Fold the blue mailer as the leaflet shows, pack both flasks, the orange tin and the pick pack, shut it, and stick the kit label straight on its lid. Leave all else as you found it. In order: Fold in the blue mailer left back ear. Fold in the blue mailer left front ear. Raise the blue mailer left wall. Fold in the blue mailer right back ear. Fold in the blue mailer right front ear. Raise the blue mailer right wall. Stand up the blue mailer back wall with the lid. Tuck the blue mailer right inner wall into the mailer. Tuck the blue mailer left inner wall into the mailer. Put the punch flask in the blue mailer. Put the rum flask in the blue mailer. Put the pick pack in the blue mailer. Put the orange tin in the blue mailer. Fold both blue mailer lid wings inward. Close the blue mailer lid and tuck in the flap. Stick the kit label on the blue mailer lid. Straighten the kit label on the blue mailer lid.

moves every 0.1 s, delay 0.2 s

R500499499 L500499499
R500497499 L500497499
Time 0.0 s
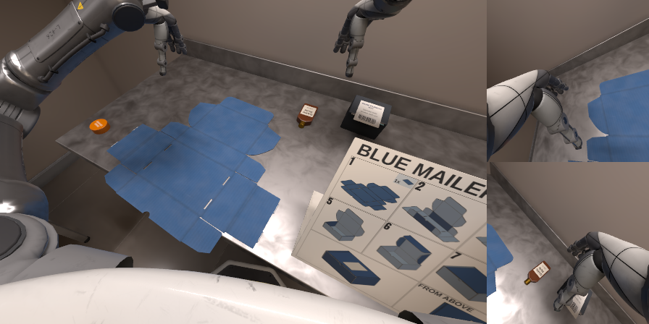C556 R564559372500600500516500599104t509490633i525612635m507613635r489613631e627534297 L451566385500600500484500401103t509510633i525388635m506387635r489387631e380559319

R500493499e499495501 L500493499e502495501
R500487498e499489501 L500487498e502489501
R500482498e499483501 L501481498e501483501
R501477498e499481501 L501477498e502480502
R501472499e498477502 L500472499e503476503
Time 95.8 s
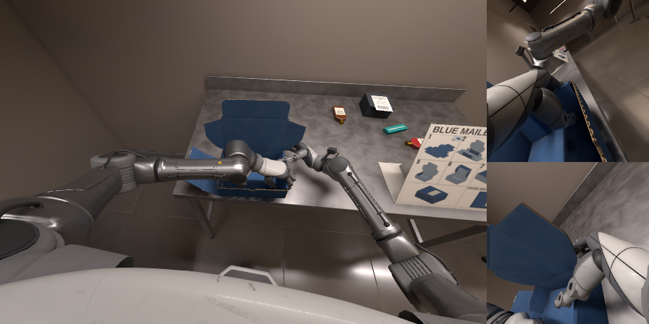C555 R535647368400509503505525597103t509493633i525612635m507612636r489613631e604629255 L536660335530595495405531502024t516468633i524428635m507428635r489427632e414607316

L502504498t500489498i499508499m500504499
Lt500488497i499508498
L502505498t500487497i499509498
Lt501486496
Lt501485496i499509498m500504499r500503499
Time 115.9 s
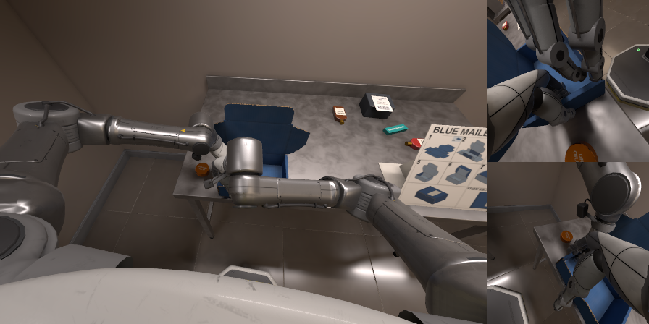C556 R486632320502598480452518586104t509490633i525613635m506618637r489613631e580609298 L480661349474596496404474506005t517458633i525437635m507436633r490436630e393574324

R545478523504490501500m500498499 L510500529501499500500t495488496i499506498
R545481525504490501500 L511500533t495489496i499505498m500502499r500501500
R545481523504490502500 L510500533500499500500t496491497i499504499
R546479521504490502500 L510500534500498500500t496491497m500501500e525499513
R546478518504491502500 L510500533t496491497i500503499
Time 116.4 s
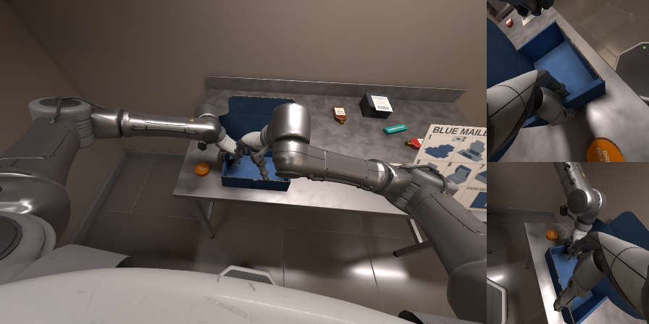C556 R508620332503599487437512577104t509490633i525613635m506613635r489613631e601598298 L483661361474596496404474505006t517459634i525437635m507436633r490436630e399574328

R546477515504491501500 L510500533t496492497
R547476511504490501500 L510500533501499500500t496493498m500501500r499501500
R548475506504490502500 L509500533t497493498
R548473503504491502500 L509500532501498501500t496492498
R547472502504492501500 L510500533t497492497
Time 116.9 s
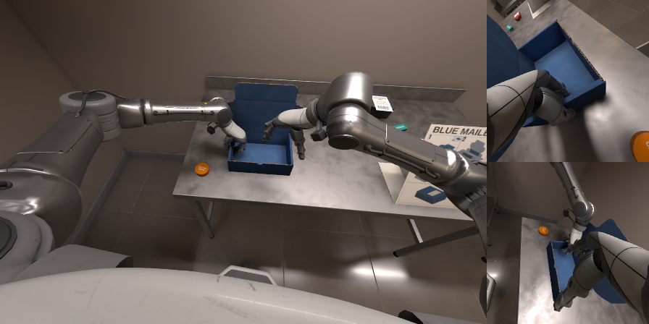C556 R532608341501600495424504565104t509490633i525613635m506613635r489613631e623585289 L488661379474596494403474504007t517460634i525437635m507436634r489436631e412574334

R546472502502494500500 L510500533501499500500t497492497
R546473502 L509500533501499500500t497494498i499502499
R546473502500500500500 L508500530t497493498i499503499
R546473502 L507500524501499500500t496491497
R538477501 L504499516t496490497i499504499
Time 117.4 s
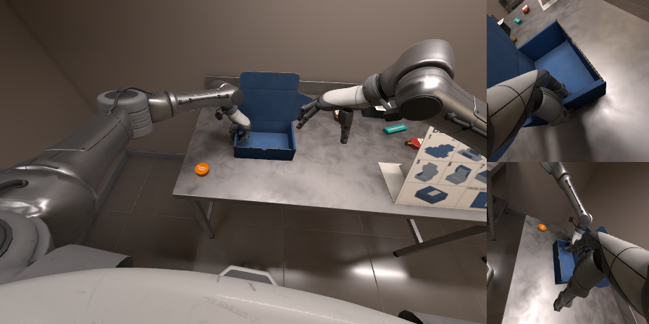C556 R557594342500600500417500556104t509490633i525613635m506613635r489613631e640570275 L493661397474596494403474502007t517460634i525437635m507436634r489436631e429576338

R519488500 L501499507t496490497
L499500501t496491497
R498499500 Lt496492498i500504499
Lt497493498i500503499
R508495500 Lt498496499i500502500m500501500
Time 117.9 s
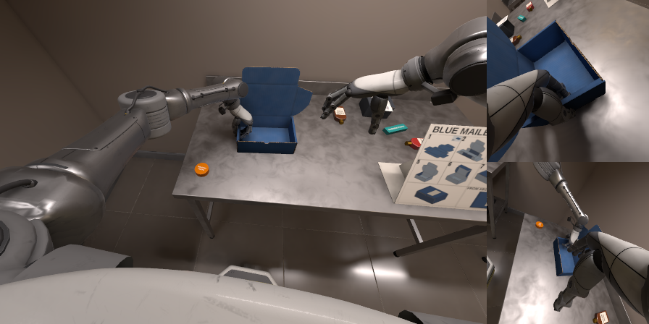C556 R569586343500600500418500557104t509490633i525613635m506613635r489613631e646561267 L494661403474596494403474501007t517459634i525437635m507436634r489435631e440576339

R526485500 Lt500499500i499500500m500501500r500501500
R531480500 L499499498t500501500m500499500r500499500
R519487500 Li500499500
L498499499t500501499i500499500m500498500r500498500
L498498499i500498500m500498500r500498500
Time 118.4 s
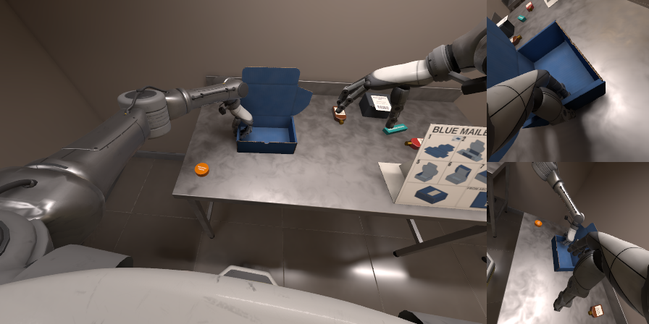C556 R579581344500600500418500557104t509490633i525613635m506613635r489613631e648557263 L494661403474596494403474501009t517461634i524436635m507435634r489435631e440576339

L498492499t499504499i500495499m500495500r500495500
L499479498t498510500i500490499m500491500r500492500e494486503
L499465498t498513501i500489500m500488501r500489500
L498454498t498513501i500489501m500488502r500489500
L494450496m500493501r500493500
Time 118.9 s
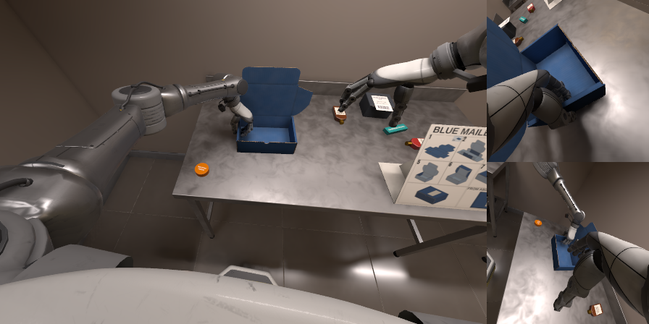C556 R579581344500600500418500557104t509490633i525613635m506613635r489613631e649556262 L494655403474596495404474501023t516467634i525428635m507427634r489428631e438574339

L488449493t499505500
L480452490m500501500e471473500
L475455487e466472496
L471457485500501499500
L470457484502504496500
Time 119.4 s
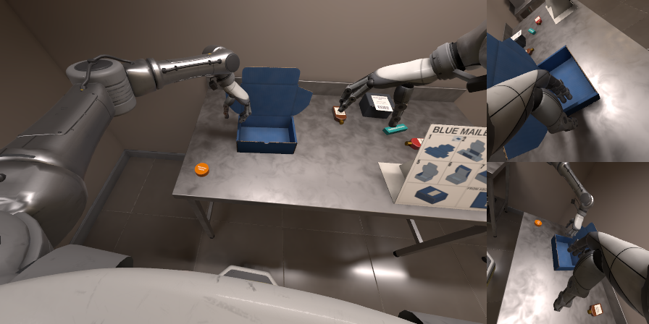C556 R579581344500600500418500557104t509490633i525613635m506613635r489613631e649556262 L489631400474596495404474500042t514478634i525420636m507419635r488419631e423560340

R499498499500500500500 L469457484503508493500
L468459484503510492500
L467459484504510492500
L468458484504510492500e465483481
L469458484504510491500e468483480
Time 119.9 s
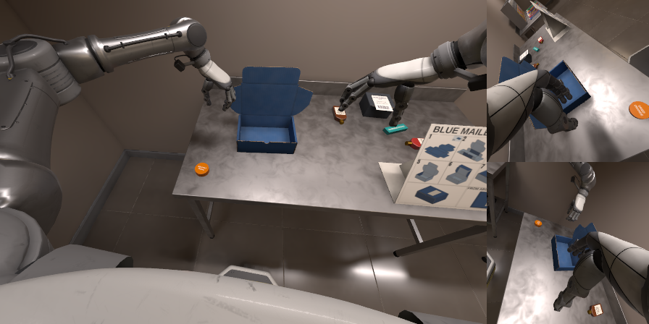C556 R579580344500600500418500557104t509490633i525613635m506613635r489613631e649556263 L474609392483598504402483510042t514479634i525420636m507420635r488419631e401549334

L469458484504510491500e471485480
L468459483504511491500e473486479
L468459484504511492500
L474466487503509493500
L486481492
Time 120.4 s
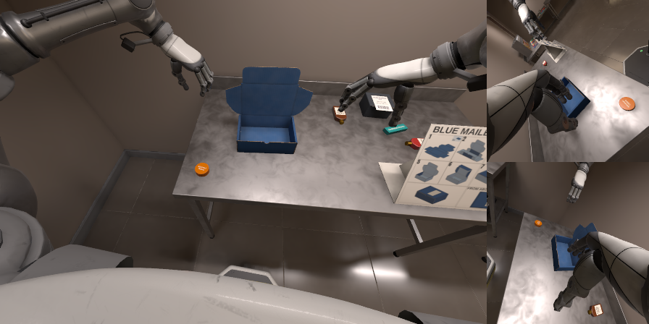C556 R579580344500600500418500557104t509490633i525613635m506613635r489613631e649556263 L458587385500599515404496528042t514479634i525420636m507420635r488419631e382540321

R500500499
L501500500
L501500500500500500500
hold
hold
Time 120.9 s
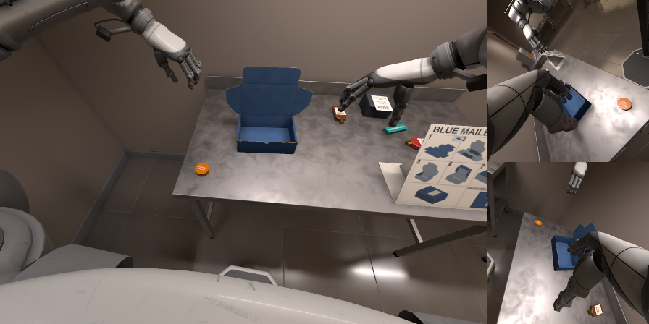C556 R579581344500600500418500557104t509490633i525613635m506613635r489613631e649556263 L454581382505599516406500533042t514479634i525420636m507420635r488419631e377537316

hold
hold
hold
R499499499 L500500498
R499499498 L499499498
hold
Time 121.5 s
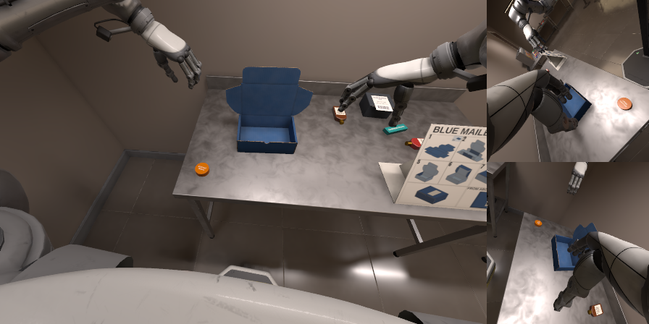C556 R579580344500600500418500557104t509490633i525613635m506613635r489613631e649556263 L454581382505598517406500533042t514479634i525420636m507420635r488419631e377537316

hold
hold
Lt499503500i500496501m500498500r500501500
Lt498512501i501486502m500491501r500511497
Lt496522501i501477501m500480501r500532477
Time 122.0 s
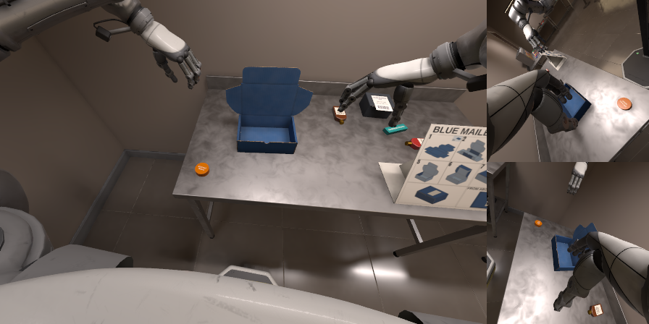C556 R579580344500600500418500557104t509490633i525613635m506613635r489613631e649556263 L453581382505598517406500533043t514479634i525420636m507420635r488419631e376537316

Lt496526499i500478499m500473500r500536454
Lt497520497i500482497m500477498r499523449
Lm500487499r500506469
Lr501500488
Lr501500494
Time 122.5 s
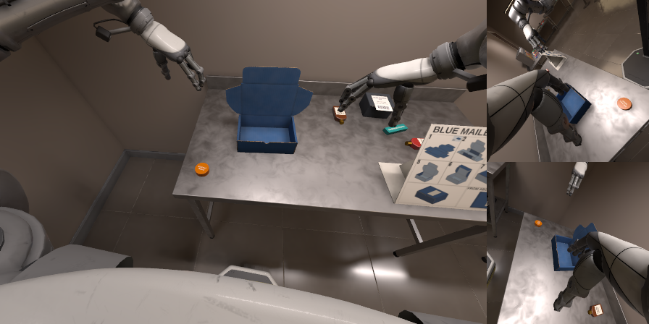C556 R579580344500600500418500557104t509490633i525613635m506613635r489613631e649556263 L453581382505598517406500533101t509508634i525390636m507390635r488457580e377537316

hold
B501498499
B504493498
B508485496
B511478495
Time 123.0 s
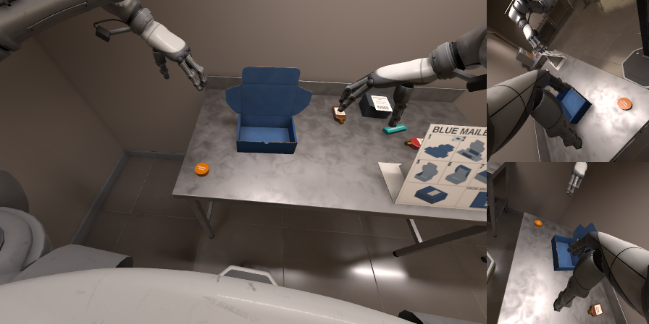C555 R579580344500600500418500557104t509490633i525613635m506613635r489613631e649556263 L454581382506598517406500533103t509510633i526388635m507387636r489457571e377537316

B514472493
B518467491
B521461490
B523456489
B525451488
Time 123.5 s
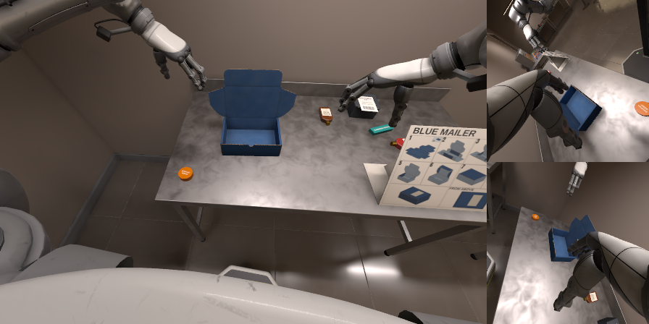C555 R579580344500600500418500557104t509490633i525613635m506613635r489613631e647556263 L454581382505598517406500533103t509510633i526388635m507387636r489457571e375537315

B528447487
B529443486
B531439485
B532437484
B533435484
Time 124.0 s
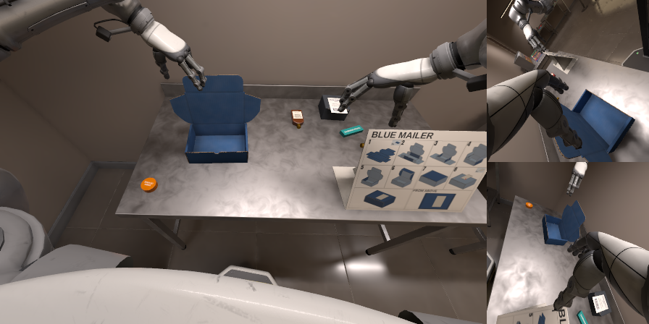C556 R579580344500600500418500557104t509490633i525613635m506613635r489613631e646556263 L454581382505598516406500533103t509510633i526388635m507388636r489457571e373537314

B534434483
B534433483
B534433483
B534434484
B533436484
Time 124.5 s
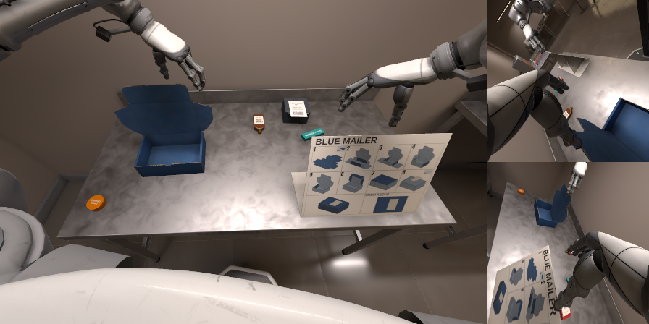C556 R579580344500600500418500557104t509490633i525613635m506613635r489613631e645556262 L453581382505598516406500533103t509510633i526388635m507387636r489457571e372537314

B532438484
B530441485
B529443486
B527447487
B525452488
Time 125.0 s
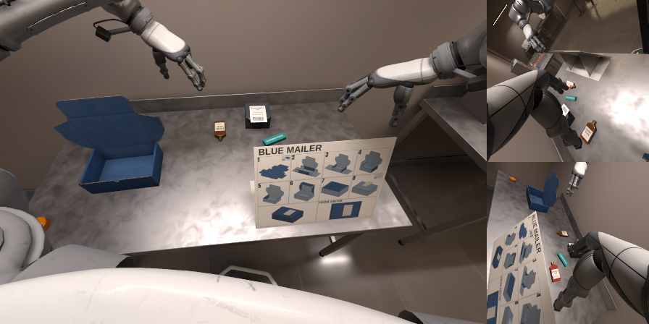C556 R579581343500600500418500557104t509490633i525613635m506613635r489613631e645556262 L453581382505599516406499533103t509510633i526388635m507387636r489457571e372537314

B522457489
B519463490
B516469492
B514475494
B510481495
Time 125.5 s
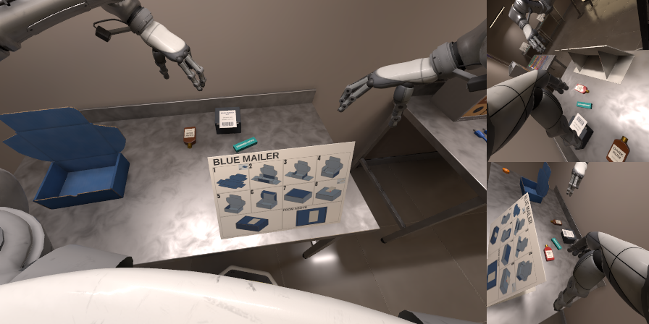C556 R579581343499600500418500557104t509490633i525613635m506613635r489613631e646556262 L453581382505599516406499533103t509510633i526388635m507387636r489457571e373537314

B507487496
B503493498
hold
hold
hold
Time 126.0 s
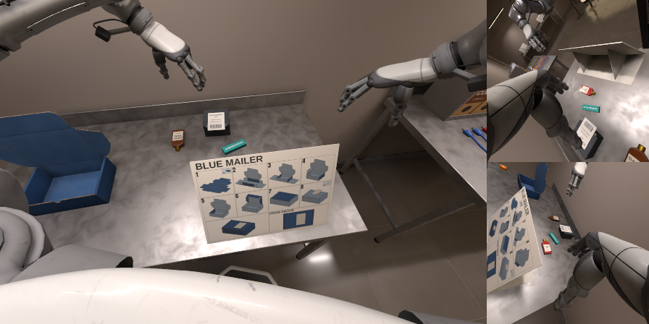C556 R579581343500600500418500557104t509490633i525613635m506613635r489613631e648556262 L453581382505599516406499533103t509510633i526388635m507387636r489457571e375537315

hold
hold
hold
hold
hold
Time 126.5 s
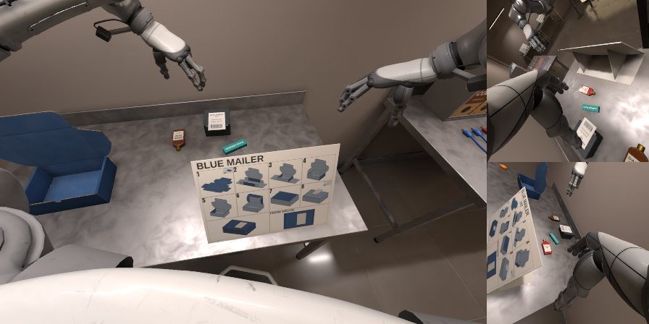C556 R579581344500600500418500557104t509490633i525613635m506613635r489613631e649556263 L453581382505598516406500533103t509510633i526388635m507387636r489457571e376537316

hold
hold
hold
L503502500500502500500
L509509502501506500500
L518517504503510501500
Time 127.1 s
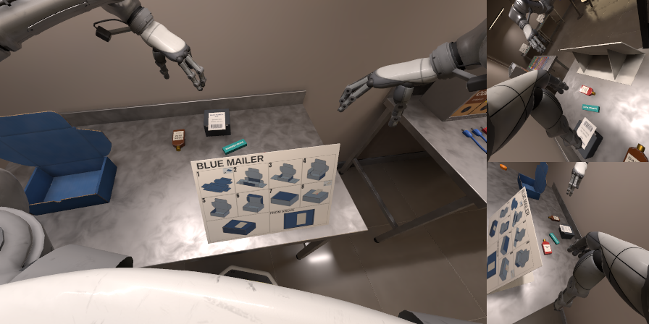C556 R579580344500600500418500557104t509490633i525613635m506613635r489613631e649556263 L453581382505598517406500533103t509510633i526388635m507387636r489457571e377537316

L527526506504515501500e525525523
Re499502502 L535533507504519500500e533534527
L543540505504523499500e541541528
L549545501504525498500e546542526
L554549495505527497500e551546523
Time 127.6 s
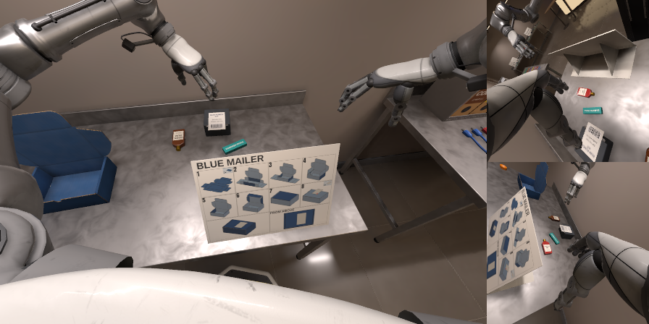C556 R579580344500600500418500557104t509490633i525613635m506613635r489613631e649556263 L465592385509598519415497553103t509510633i526388635m507388636r489457571e386546325

L558550490504527496500e556549518
L558549484503527494500e557548512
L557547479503526493500e555545506
L553542476502523494500e553540501
L546535475501520494500e548534498
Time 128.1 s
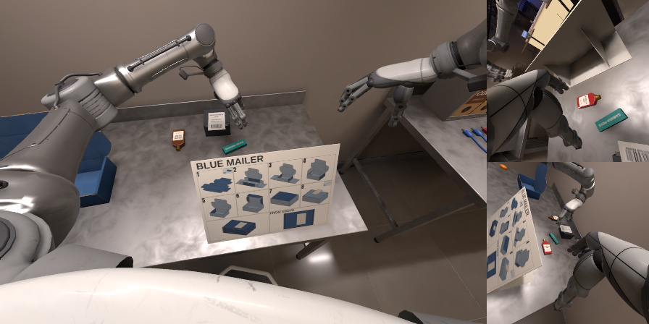C556 R579581343500600500418500557104t509490633i525613635m506613635r489613631e649556263 L493617383525595517449498586103t509510633i526388635m507388636r489457571e412570335

L538527477501516494500e540527496
L527520481501512496500e530520496
L516511487500508497500e520511497
L507504493
L501500498
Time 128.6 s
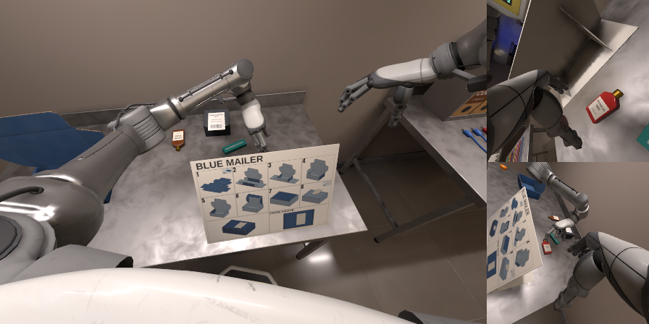C556 R579581343500600500418500557104t509490633i525613635m506613635r489613631e648556263 L517635371539592507482500598103t509510633i526388635m507388636r489457571e433587334

hold
hold
L491519498501499500500t500497501i500502501
L484540497501498500500t501492501i500506501m500504500
L485551497t501491501i500510501m500507500
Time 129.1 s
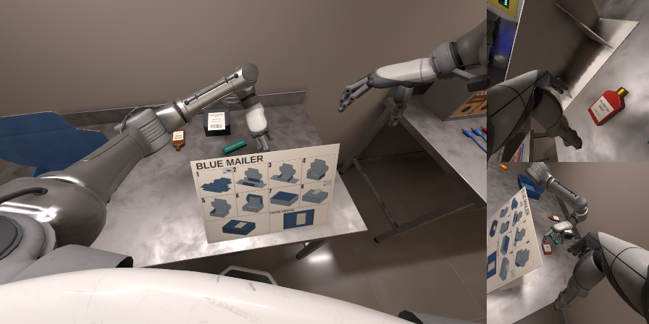C556 R579581344500600500418500557104t509490633i525613635m506613635r489613631e649556263 L519637370540591506485500599103t509510633i526388635m507388636r489457571e435588333

L492548498i500511500m500510500
L497539498t501495500i500502499m500510499
L499527499t501495500i500502500m500504500
L499514499t500499500i500499500m500499500
Lt500490500i500506500m500504500r500499499
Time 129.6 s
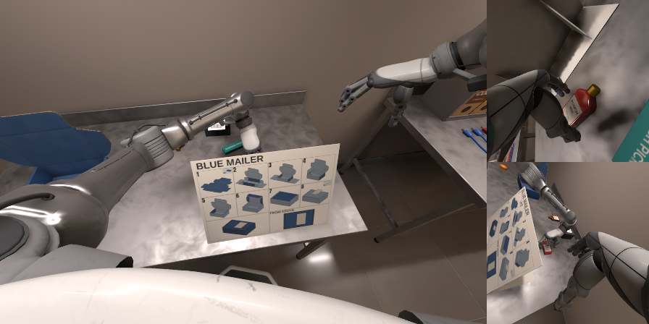C556 R579581344500600500418500557104t509490633i525613635m506613635r489613631e649556263 L514660369540591507483500599084t510500634i525399635m507399635r489457571e436598328

Lt500499500i500500499m500502500r500499500
Lt500498500i500503500m500504500
Lt500498500i500504500m500505500r500500501
Lt501493500i500509500m500509500
Lt502490500i500510500m500511500
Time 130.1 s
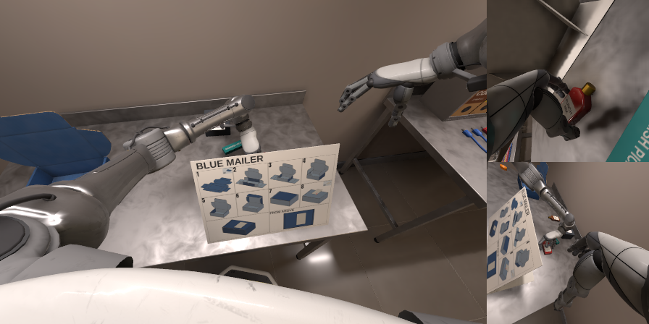C556 R579580344500600500418500557104t509490633i525613635m506613635r489613631e649556263 L514663369540591507483500599077t511495634i525402635m507402635r489456571e437599327

Lt502489500i500511500m500511500
Lt502490500i500511500m500510500
L499499499t500492499i500504500m500504499r500500499
Lt501476496i499510499m500510497r500500497
Lt504460488i498517496m499517494
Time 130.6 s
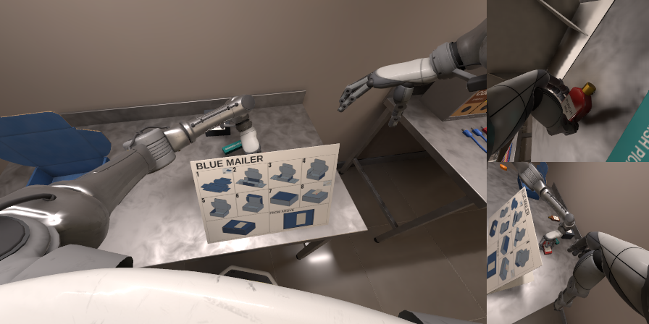C556 R579581344500600500418500557104t509490633i525613635m506613635r489613631e649556263 L514663369540591507483500599052t513485634i526416636m507416636r489456571e437599327

Lt504458487i498520496m499519494r500500497
Lt504457486i498524495m499523493r500500497
Lt504457486r500500497
Lt504458486r500500497
Lt504460488i498522496m499521494r500499497
Lt503464490i499519496m499519495r500499497
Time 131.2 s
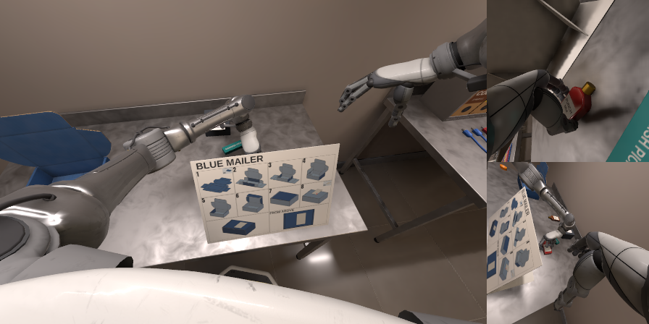C556 R579581344500600500418500557104t509490633i525613635m506613635r489613631e649556263 L514663369540591507483500599049t513482634i525416635m507416635r489456566e437599327

L499495499t502469492i499517497m499516496r500499497
L499477499t502472493i499515497m500515496r500499497
L499457499t501474494i499514497m500514496
L496445499t501475495i499513498m500513497r500499499e485480510
L491447497500498500500t502473494i498514498m499514497e481480509
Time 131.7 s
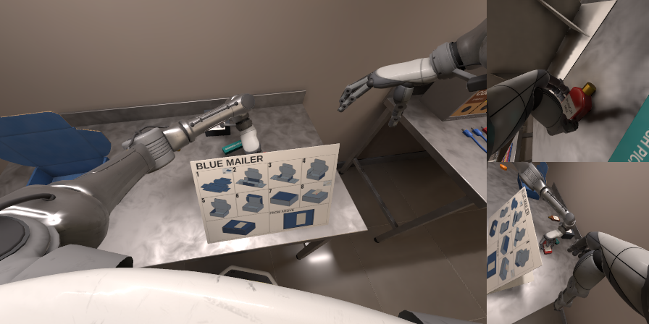C556 R579581344500600500418500557104t509490633i525613635m506613635r489613631e648556263 L514660369540591507483500599050t513482634i526416635m507416635r489455562e436598328

L477457495499493500500t502469493i498516498m499516496
L463469493499488499500t503466491i498517497m499517495
L452484491499486499500t503463489i498519496m499519494
L447494489499485499500t503463489
L445499489499485500500t503463490m499518495
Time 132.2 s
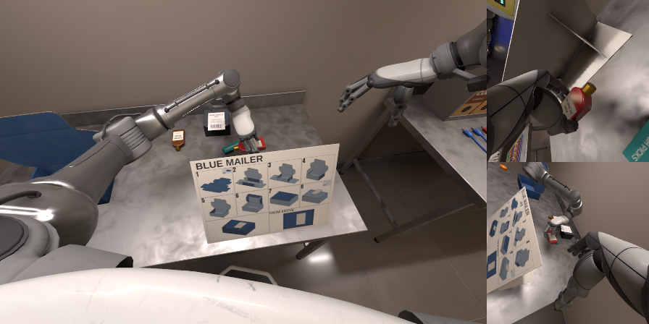C556 R579581343500600500418500557104t509490633i525613635m506613635r489613631e648556263 L505636368539591512473499596050t513482634i526416636m507416635r489454561e419591329

L446501490499485500500t503464490
L447501490500486500500t503464490i499518496
L447501489500486500500t502466491i499517497m500517495
L447500489499485500500t502468492i499516497m500516496
L447500490499485499500t502469492i499515497m499515496
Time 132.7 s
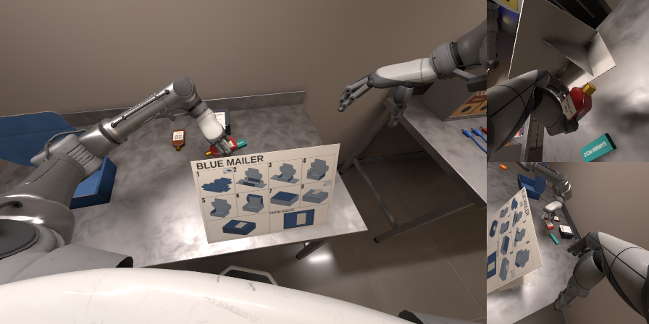C556 R579581344500600500418500557104t509490633i525613635m506613635r489613631e649557263 L478635363534591522448499586050t513482634i525417635m507416635r489454561e391593313

L447500490500485500500t502470493e461486464
L447500490500485500500t502471493i498514497e463482464
L448500490500486500500t502471493m499514496e467483463
L448500490500486500500t502471493
L448500490500485500500t502468492i499516497m500516496
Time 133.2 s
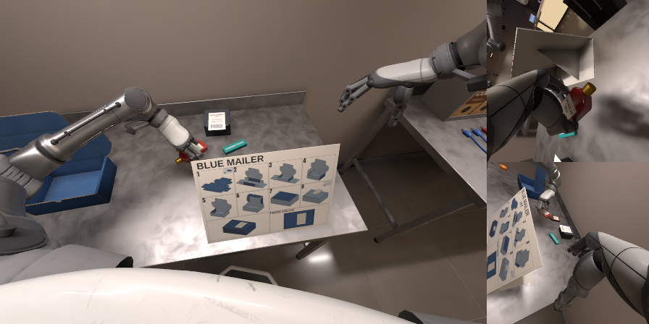C556 R579580344500600500418500557104t509490633i525613635m506613635r489613631e649557263 L450636359528591530427500568050t513483634i526416635m507416635r489454561e369587293

L448500490500485500500t502466491i499518497m500517495
L448501490500485500500t502465491
L448500490500485501500t502465491
L448500490500485501500t502466491i498517497
L448500490500486500500t502467491
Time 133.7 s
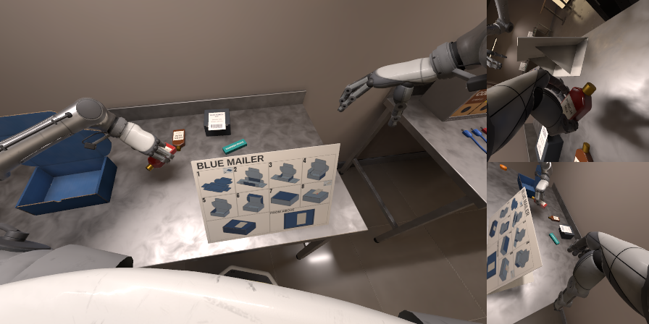C555 R579580344500600500418500557104t509490633i525613635m506613635r489613631e649557263 L422636354519591537411500546050t513482634i526416635m507416635r489454561e355576273

L449500490500486500500t502467492i498516497m499516496e490479473
L449500490500485501500t502468492e492480476
L449500490500485501500t502468492e494484477
L449500490500485500500t502468492e495487476
L448499490500485500500t502468492
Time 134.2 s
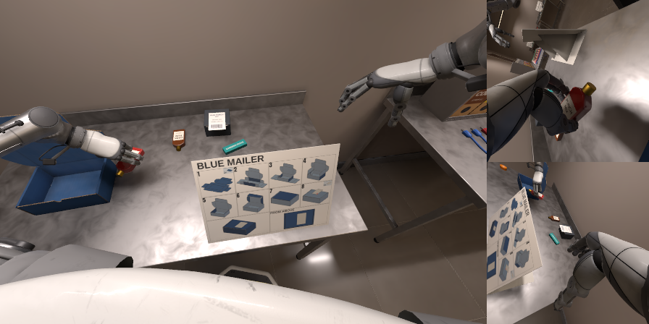C555 R579581344500600500418500557104t509490633i525613635m506613635r489613631e649557263 L394637350508591540402500520050t513482634i526416635m507416635r489454561e349565256

L448500490500485501500t502468492
L449500490500485501500t502468492
L450500490499485501500t502468492e499496487
L449499491499485501500t502468492e500498488
L452499492500486501500t502468492e500499491
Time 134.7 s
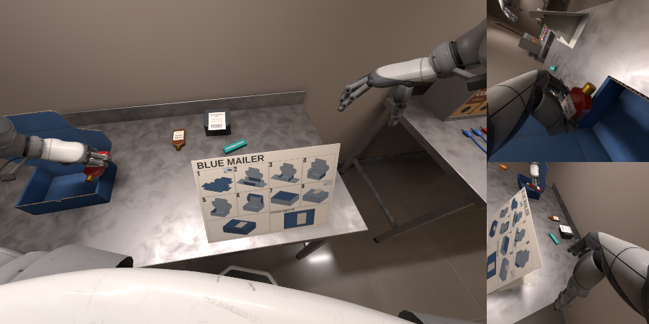C555 R579580344500600500418500557104t509490633i525613635m506613635r489613631e649557264 L367637345498591541400500493050t513482634i526416635m507416635r489454561e347561244

L470500494500491501500t502468492e500499495
Lt502468492e500499498
Lt502468492
L502498499t502468492
L502501498t502468492
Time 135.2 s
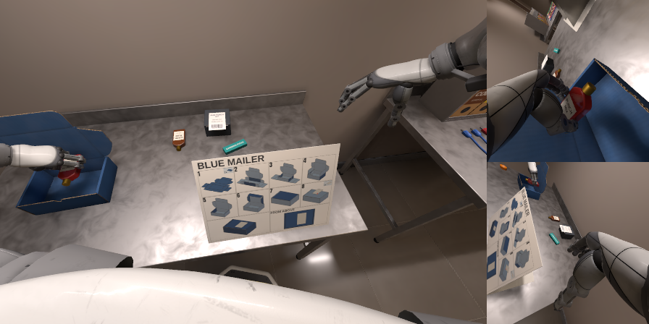C555 R579580344500600500418500557104t509490633i525613635m506613635r489613631e650557264 L347638342490591539403500475050t513482634i526416635m507416635r489454561e347561240

L506514498500502500500t502468492
L510529498500505500500t502468492e503520509
L508542499t502468492e506530509
L504548499t502468492e508535509
L502541499t502468492e508530508
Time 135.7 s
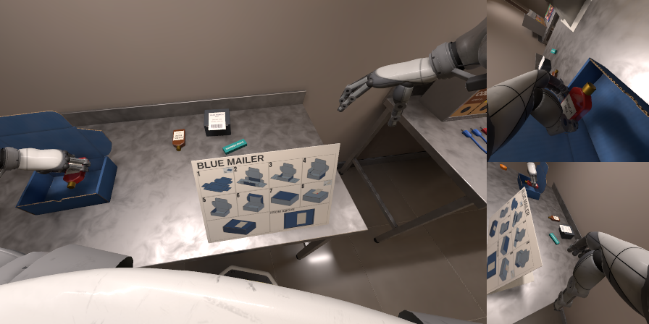C555 R579580344500600500418500557104t509490633i525613635m506613635r489613631e649557264 L349644342491592539402499478050t513482634i526416635m507416635r489454561e348565241

L501528498501500500500t502468492e506521506
L501513498t502468492
Lt502468492
Lt502468492
Lt502468492
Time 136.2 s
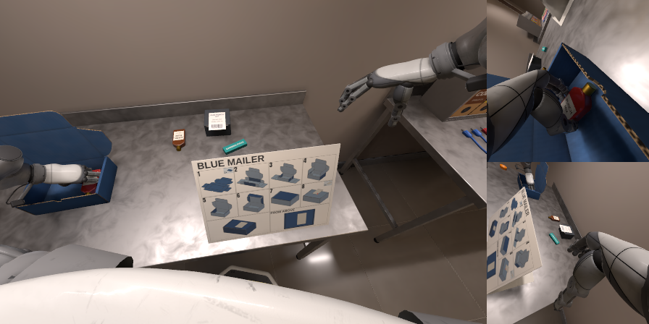C555 R579580344500600500418500557104t509490633i525613635m506613635r489613631e649557263 L350662342492591540402500479050t513482634i526416635m507416635r489454561e351578244

Lt501475495i499512498m499512497
Lt500492499i500504500m500504499
Lt500501500i500499500m500499500
hold
L500500499i500499500m500499500
Lt500500499i500499500m500499500
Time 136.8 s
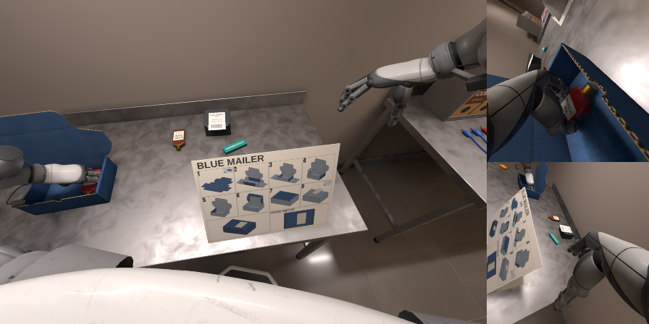C555 R579580344500600500418500557104t509490633i525613635m506613635r489613631e649557264 L350662342491591540402500479053t513484634i526415635m507415635r489454561e351578244

Lt500502500i500497500m500497500
Lt499507500i500493500m500493500r500501503
Lt499508500i500489500m500490500r500501506
Lt499504500i500489500m500491500r500501506
Li501492499m500494499r500501506
Lt500499500r500501505
